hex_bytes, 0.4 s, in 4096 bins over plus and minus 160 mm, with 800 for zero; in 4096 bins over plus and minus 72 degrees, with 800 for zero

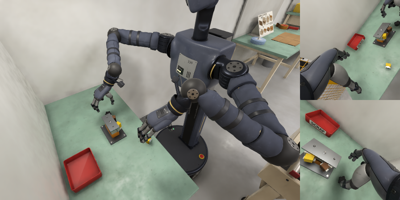R -267 607 614, 0 100 0, -81 0 -58, 75, tips 15 2 124, 24 92 125, 6 92 125, -10 40 66, -21 39 59. L 18 474 340, 0 100 0, 98 0 20, 96, tips 15 12 123, 21 -106 124, 4 -106 125, -13 -107 122, -28 -104 102. Base. Camera 737, -1 68 74, 100 1 0

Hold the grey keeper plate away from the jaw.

B228D280380080080037B800800800800800800800800800800800800800800800800800800800800800000800800800800800800800800800800800800800800800800800800
